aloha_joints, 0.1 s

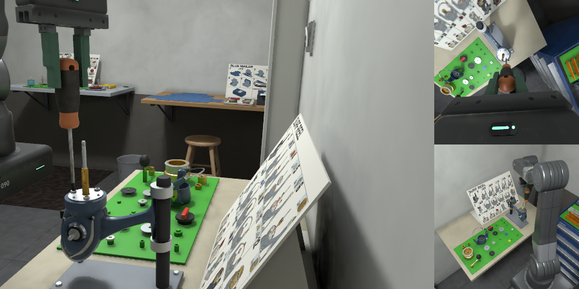R joints 27 25 81 -1 72 4, 458 -275 325, 2 -2 -100, -51 -86 1, 31. Torso joints 471. Base. Camera 747 -768 373, -13 96 -25, 99 15 5
[0.463, 0.445, 1.405, -0.014, 1.264, 0.074, 0.28, 0.471, 0.000, 0.000, 0.000]

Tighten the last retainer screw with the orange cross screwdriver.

[0.464, 0.450, 1.405, -0.015, 1.262, 0.278, 0.01, 0.471, 0.000, 0.000, 0.000]
